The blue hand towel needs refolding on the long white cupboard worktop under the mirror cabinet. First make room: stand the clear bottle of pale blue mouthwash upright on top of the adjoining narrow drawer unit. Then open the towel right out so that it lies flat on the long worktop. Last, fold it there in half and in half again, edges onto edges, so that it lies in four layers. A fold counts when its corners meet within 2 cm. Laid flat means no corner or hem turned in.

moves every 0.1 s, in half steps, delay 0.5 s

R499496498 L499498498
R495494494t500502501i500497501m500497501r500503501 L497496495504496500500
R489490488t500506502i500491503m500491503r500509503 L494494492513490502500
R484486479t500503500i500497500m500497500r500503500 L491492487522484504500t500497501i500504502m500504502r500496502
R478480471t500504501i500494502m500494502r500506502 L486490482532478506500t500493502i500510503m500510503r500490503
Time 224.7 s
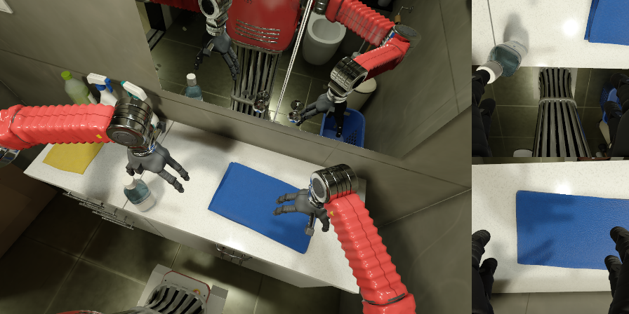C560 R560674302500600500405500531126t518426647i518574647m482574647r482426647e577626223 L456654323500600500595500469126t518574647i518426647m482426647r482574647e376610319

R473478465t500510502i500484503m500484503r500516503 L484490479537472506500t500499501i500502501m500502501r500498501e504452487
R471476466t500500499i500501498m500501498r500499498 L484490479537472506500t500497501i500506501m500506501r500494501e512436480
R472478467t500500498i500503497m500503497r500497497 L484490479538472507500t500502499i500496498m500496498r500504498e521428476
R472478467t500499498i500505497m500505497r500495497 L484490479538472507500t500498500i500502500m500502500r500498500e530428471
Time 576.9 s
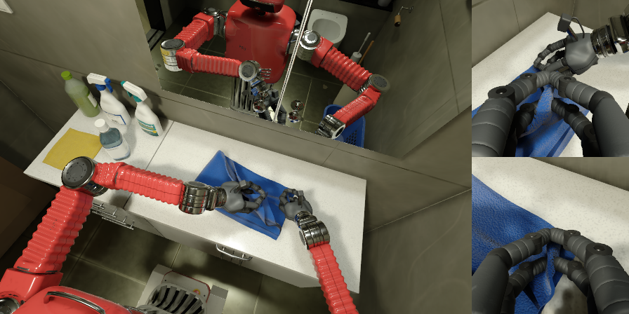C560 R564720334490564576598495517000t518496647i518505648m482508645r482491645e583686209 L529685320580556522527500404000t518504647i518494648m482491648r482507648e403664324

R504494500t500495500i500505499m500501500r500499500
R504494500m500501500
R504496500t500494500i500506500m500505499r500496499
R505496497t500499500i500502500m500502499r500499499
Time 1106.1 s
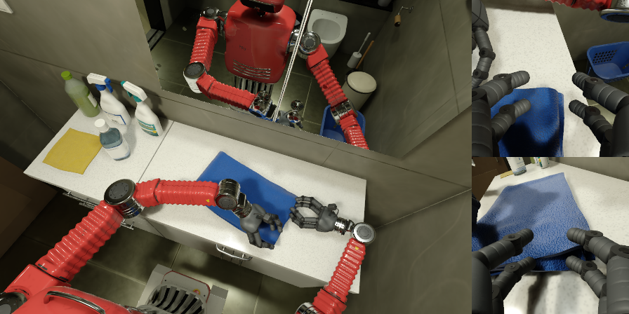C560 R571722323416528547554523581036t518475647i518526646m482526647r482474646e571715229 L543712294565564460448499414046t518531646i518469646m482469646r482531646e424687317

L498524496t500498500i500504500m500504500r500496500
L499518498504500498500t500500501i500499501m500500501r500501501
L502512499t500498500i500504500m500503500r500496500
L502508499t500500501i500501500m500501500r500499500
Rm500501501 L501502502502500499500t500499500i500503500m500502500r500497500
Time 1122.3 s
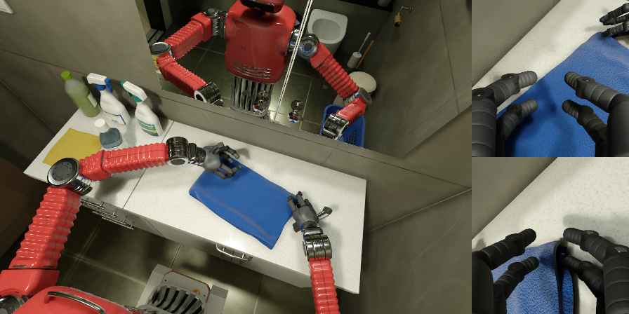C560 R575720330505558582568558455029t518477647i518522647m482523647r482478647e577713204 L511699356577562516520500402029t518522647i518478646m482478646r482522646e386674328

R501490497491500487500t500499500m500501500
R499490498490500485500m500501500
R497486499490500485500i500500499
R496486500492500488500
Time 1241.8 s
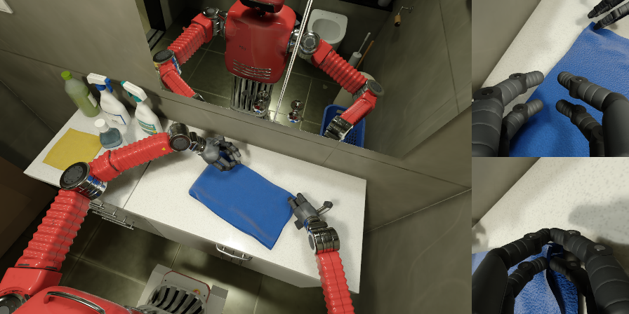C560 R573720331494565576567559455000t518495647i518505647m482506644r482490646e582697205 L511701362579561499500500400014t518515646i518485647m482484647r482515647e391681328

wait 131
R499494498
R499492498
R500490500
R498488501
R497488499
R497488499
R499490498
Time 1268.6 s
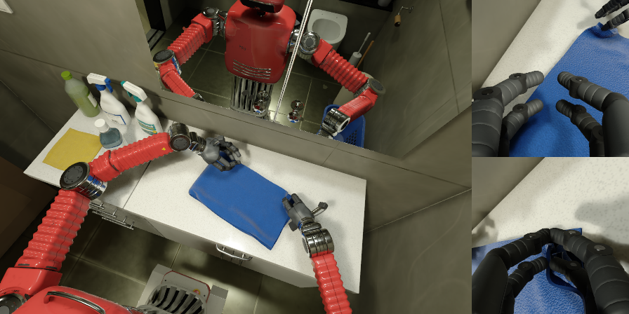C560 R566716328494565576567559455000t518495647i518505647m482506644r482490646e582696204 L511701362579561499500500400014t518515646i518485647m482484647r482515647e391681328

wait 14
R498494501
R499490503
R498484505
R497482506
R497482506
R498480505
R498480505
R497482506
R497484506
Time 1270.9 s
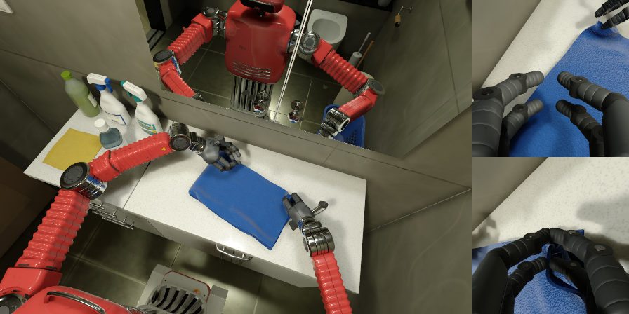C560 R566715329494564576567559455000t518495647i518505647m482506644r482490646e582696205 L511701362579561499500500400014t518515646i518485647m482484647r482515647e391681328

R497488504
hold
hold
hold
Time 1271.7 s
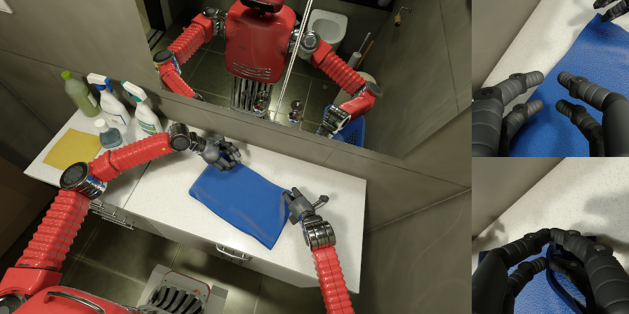C560 R565709332494565576567559455000t518495647i518505647m482506644r482490646e582696210 L511701362579561499500500400014t518515646i518485647m482484647r482515647e391681328

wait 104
R504500498
R510504497
R516510496
R518514495
R520518494
R521516496
R518516495
R515516494
R512518494
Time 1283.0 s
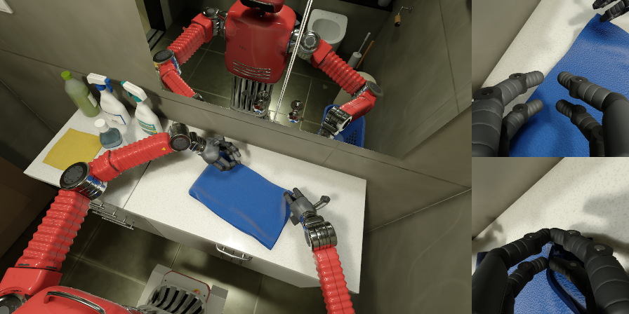C560 R567711332494564576567559455000t518495647i518505647m482506644r482490646e582696209 L511701362579561499500500400014t518515646i518485647m482484647r482515647e391681328

R510518493
R508518494
R506516495
R503514496
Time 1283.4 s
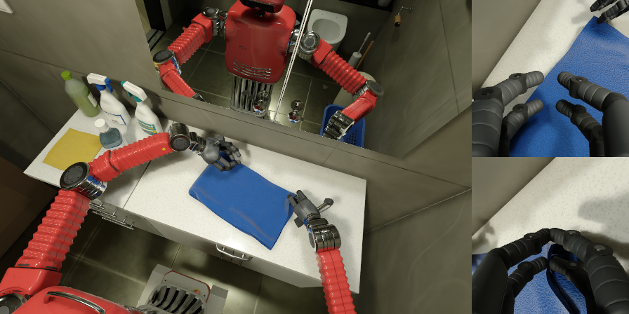C560 R571715331494564576567559455000t518495647i518505647m482506644r482490646e582696207 L511701362579561499500500400014t518515646i518485647m482484647r482515647e391681328

R501512497
R499510498
R499508498
hold
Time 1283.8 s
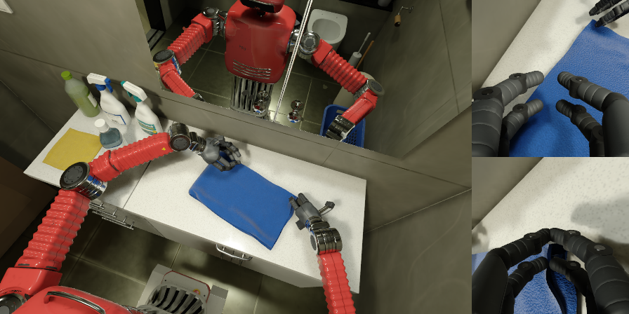C560 R574719330494564576567559455000t518495647i518505647m482506644r482490646e582697204 L511701362579561499500500400014t518515646i518485647m482484647r482515647e391681328

hold
hold
hold
hold
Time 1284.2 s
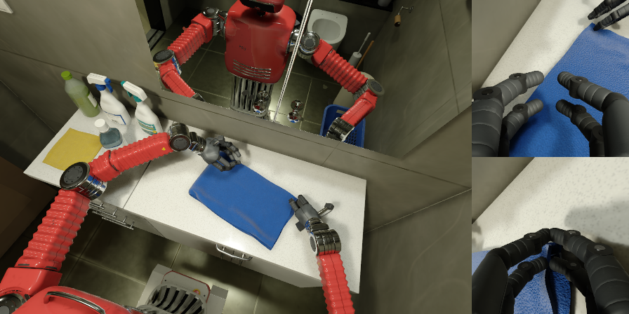C560 R574723330494564576567559455000t518495647i518505647m482506644r482490646e582697204 L511701362579561499500500400014t518515646i518485647m482484647r482515647e391681328

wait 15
R499500498497500495500
R499498498494500492500
R498494501491500487500
R496492502488500481500
R496492500488500481500
R497490499488500481500i500463474m500470481r500534479
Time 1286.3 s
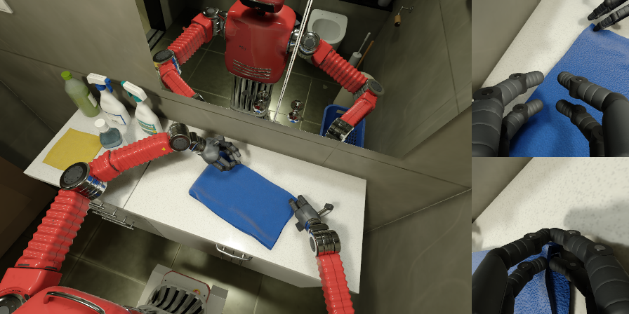C560 R574723330494564576567559455000t518495647i518505647m482506644r482489646e582697204 L511701362579561499500500400014t518515646i518485647m482484647r482515647e391681328

R500492500490500485500t500519489i500472482m500478488r500527486
R502494499493500490500t500507496i500488493m500490497r500514495
R501496497495500491500t500494500i500505499m500504502r500501501
R502496495496500493500t500497500i500503499m500502502r500503500
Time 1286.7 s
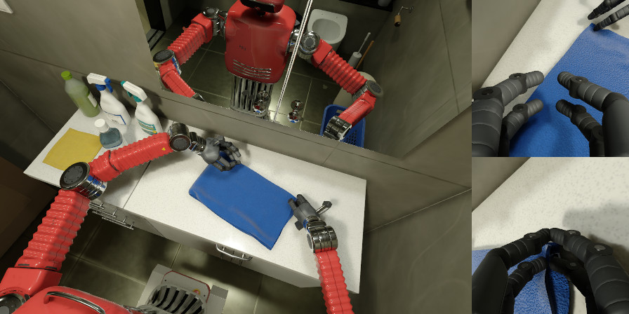C560 R574722330500569572572550452000t518495647i518505647m482506644r482489646e582698207 L511701362579561499500500400014t518515646i518485647m482484647r482515647e391681328

R503494496496500493500t500495500i500506500m500505502r500500499
R503494496495500494500t500498500i500503500m500503501r500502499
R503496496495500494500t500495500i500505500m500506500r500498499
R503496496496500493500t500499500i500501500m500502500r500500499
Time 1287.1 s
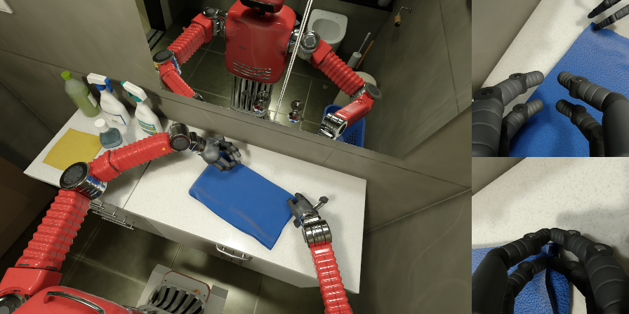C560 R574721330507574567577539449000t518495647i518505647m482506645r482489646e581697211 L511701362579561499500500400014t518515646i518485647m482484647r482515647e391681328

R503494496496500493500t500496500i500504500m500504500r500497500
R503494496496500493500t500499500i500502500m500501500r500499500
Rt500495500i500505500m500504500r500496500
R499498498499500498500t500493500i500507500m500506500r500492499
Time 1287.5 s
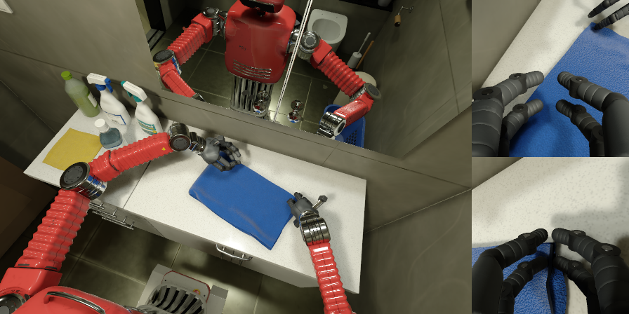C560 R575721329511575565579533448005t518490647i518510647m482511647r482488647e581697213 L511701362579561499500500400014t518515646i518485647m482484647r482515647e391681328

Rt500492500i500508500m500508500r500490499
Rr500493500
Rr500498501
hold
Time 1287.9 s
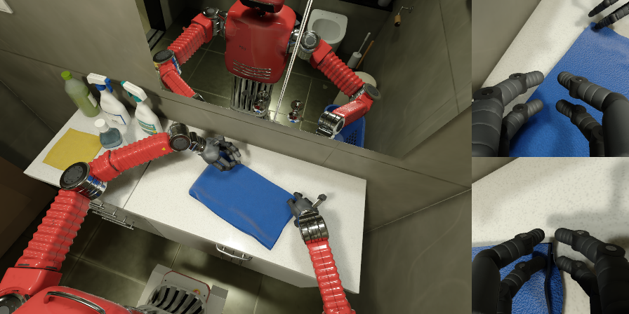C560 R576721329515577562580528447011t518486647i518513647m482514647r482485647e581697214 L511701362579561499500500400014t518515646i518485647m482484647r482515647e391681328

hold
R499496498499500498500t500501500i500499500m500499500r500501500
R497496499t500502500i500498500m500497500r500502500
R496498502498500496500t500502499i500497499m500496499r500504499
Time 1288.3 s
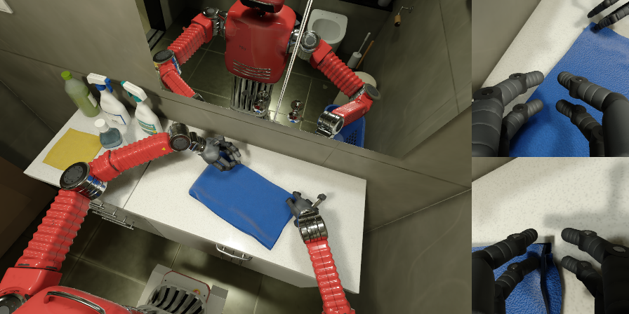C560 R576721329515577562580527447027t518478647i518521647m482521647r482477646e581697214 L511701362579561499500500400014t518515646i518485647m482484647r482515647e391681328

R495498503497500495500t500508498i500489497m500489497r500512497
R494496501497500495500t500503500i500498500m500497500r500503500
R494496501497500495500t500502500i500498500m500497500r500503500
R494496501497500495500t500508497i500488496m500487495r500513495
R494496501495500496500t500502501i500499501m500499501r500502501
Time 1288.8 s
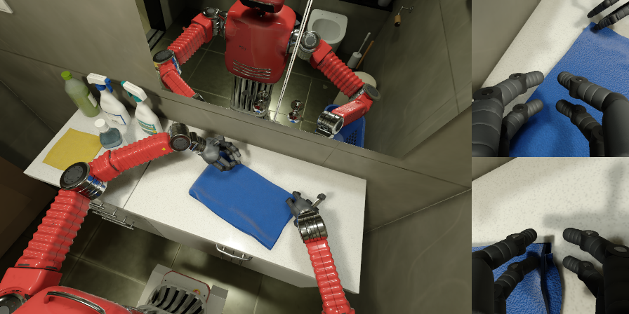C560 R576721329516577562581526447027t518479647i518521647m482522647r482477647e581697215 L511701362579561499500500400014t518515646i518485647m482484647r482515647e391681328

R494498501t500500501i500500501m500500501r500500501
R496498502499500498500t500504499i500494498m500493498r500508498
R497498499503500501500t500501501i500500501m500500501r500500501
R497498499504500503500t500502499i500498499m500497499r500503499
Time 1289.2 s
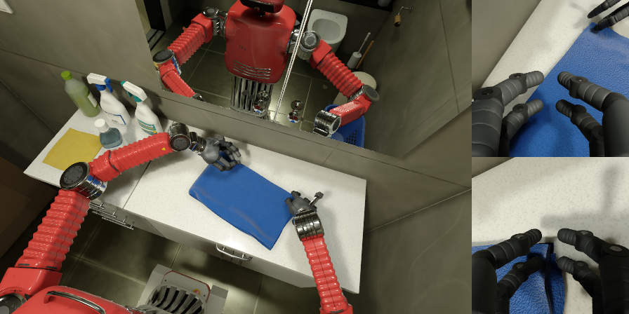C560 R575721329519578560581522446017t518483646i518516646m482516646r482483646e581697217 L511701362579561499500500400014t518515646i518485647m482484647r482515647e391681328

R497498499503500505500t500508497i500489496m500487495r500514495
R498498501503500505500t500501501i500501502m500499501r500501501
R497498499503500505500t500501502i500500503m500503502r500497502
R499498498503500505500t500501502i500501503m500503501r500497501
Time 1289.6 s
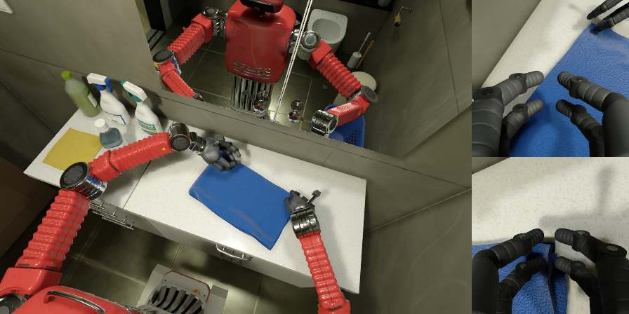C560 R574721330520579558582519446009t518487646i518512645m482511645r482488645e580697219 L511701362579561499500500400014t518515646i518485647m482484647r482515647e391681328

R499498498505500504500t500504500i500496500
R498498501504500503500t500505500i500494500
Rt500505500
Rt500506500i500494500
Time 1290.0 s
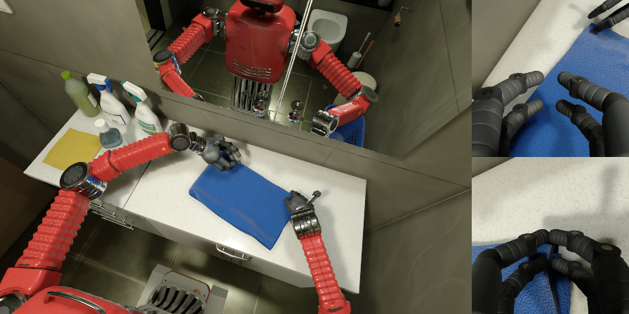C560 R573721330518578560581523446000t518492645i518506644m482509646r482490646e580698218 L511701362579561499500500400014t518515646i518485647m482484647r482515647e391681328

R499496498t500505498i500493497m500496499r500504499
Rt500514492i500478488m500481492r500519492
Rt500524486i500465478m500469483r500531483
Rt500527483i500461472m500465478r500535478
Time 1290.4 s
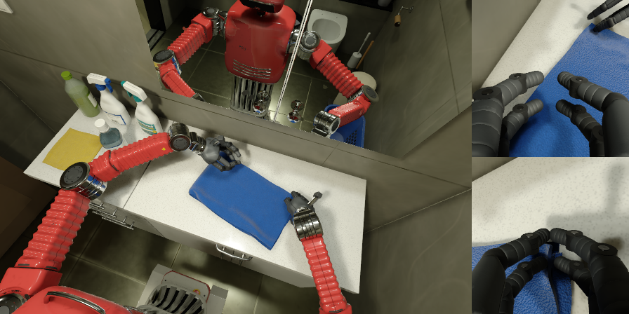C560 R573721330516577562580526447000t518493647i518507647m482511647r482488647e581698217 L511701362579561499500500400014t518515646i518485647m482484647r482515647e391681328

Rm500466478r500534478
hold
hold
hold
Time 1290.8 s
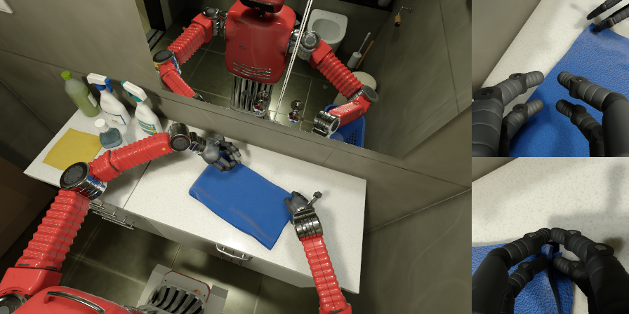C560 R573721331516577562580527447000t518495647i518506648m482509646r482491646e581698217 L511701362579561499500500400014t518515646i518485647m482484647r482515647e391681328

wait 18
R499496498
R497494499
R495490503
R493488504
R495488503
R494488501
R494488501
R492488502
R495490503
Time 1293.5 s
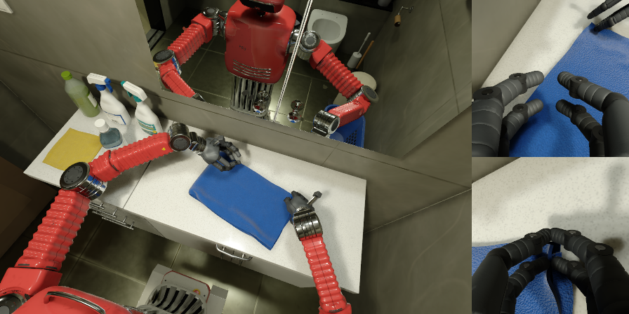C560 R572720331516577562580527447000t518496647i518505648m482508646r482492646e580698217 L511701362579561499500500400014t518515646i518485647m482484647r482515647e391681328

R496492502
R497494499
hold
hold
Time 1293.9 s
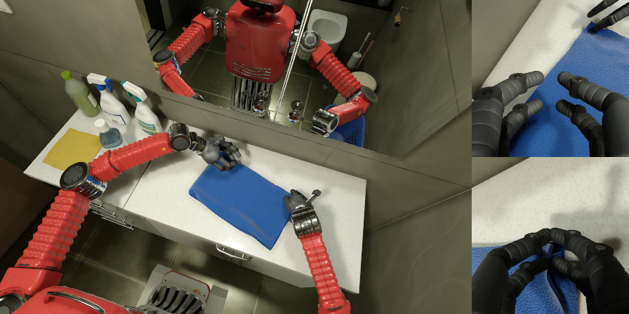C560 R571718332516577562580526447000t518496647i518505648m482508646r482492646e580698219 L511701362579561499500500400014t518515646i518485647m482484647r482515647e391681328

hold
hold
hold
hold
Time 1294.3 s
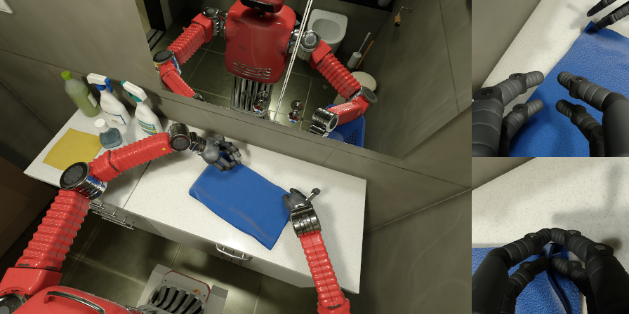C560 R570717332516577562580526447000t518496647i518505648m482508646r482492646e580698220 L511701362579561499500500400014t518515646i518485647m482484647r482515647e391681328

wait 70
R500498500 L512500492501502497500
R498500501 L524502485500502496500
R498504501 L540506477499502494500
R496504502 L550508470500502491500
R496504502 L555510467500504491500
R496504502 L555510467500504491500
R498506501 L556508469500504491500
R500506500 L555508467499504489500
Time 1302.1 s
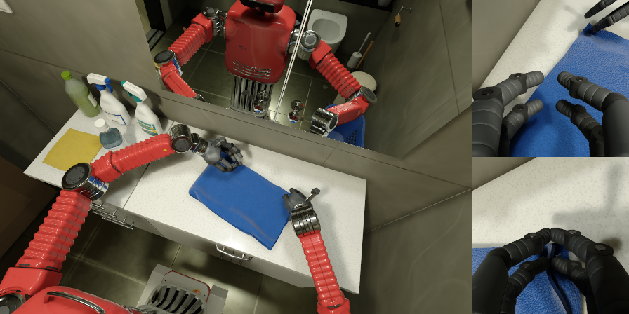C560 R570718332516577562580526447000t518496647i518505648m482508645r482492646e580698220 L513702361580560499499500400014t518515646i518485647m482484647r482515647e393682327

R499506498 L555508467501504488500
R499506498 L552508471502502490500
R499506498 L543508475501502493500
R500506500 L531504482500502496500
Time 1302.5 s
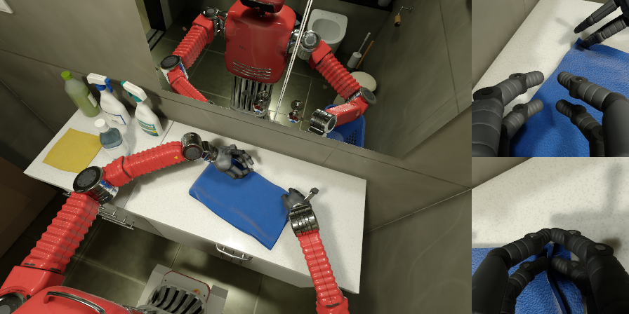C560 R570719333516577562580526447000t518496647i518505648m482508645r482492646e580698221 L523704355583556497496499400014t518515646i518485647m482484647r482515647e401685326

R500506500 L515500490
R499506498 L504498495499500498500
hold
hold
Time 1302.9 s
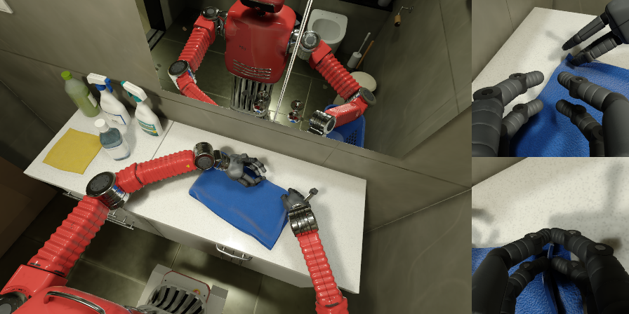C560 R569720333516577562580527447000t518496647i518505648m482508645r482492646e580699221 L536706348587549494493500400014t518515646i518485647m482484647r482515647e409689323

hold
hold
hold
hold
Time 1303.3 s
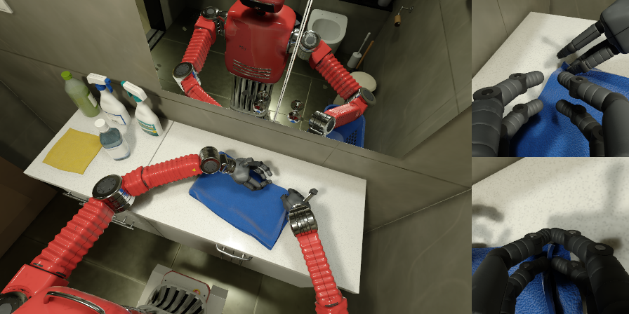C560 R570721333516577562580527447000t518496647i518505648m482508645r482492646e579699220 L541707345588547493492500400014t518515646i518485647m482484647r482515647e413690321

hold
hold
hold
hold
hold
hold
hold
hold
hold
hold
hold
hold
hold
hold
hold
hold
hold
hold
hold
hold
hold
hold
hold
hold
hold
hold
hold
hold
hold
hold
hold
hold
hold
hold
hold
hold
hold
hold
Rm500467479
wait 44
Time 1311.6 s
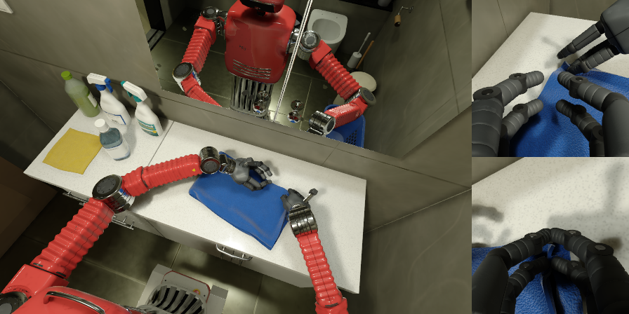C560 R570721333516577562580527447000t518496647i518505648m482508645r482491646e579699220 L541707345588547493492499400014t518515646i518485647m482484647r482515647e412690321

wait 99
L506502495
L515510490501502497500
L524518485
L530522484501502497500
L533524481500504496500
L529524483
L520522487499502498500
L513518491
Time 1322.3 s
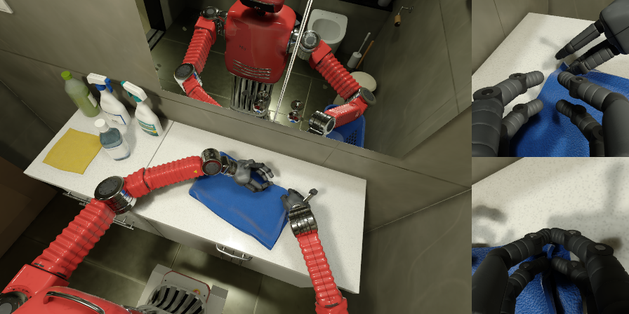C560 R570721333516577562580527447000t518496647i518505648m482508645r482491646e580699220 L543709344588546492491500400014t518515646i518485647m482484647r482515647e414691321

L504518495
L501516497
L496510502501502502500
L493506504
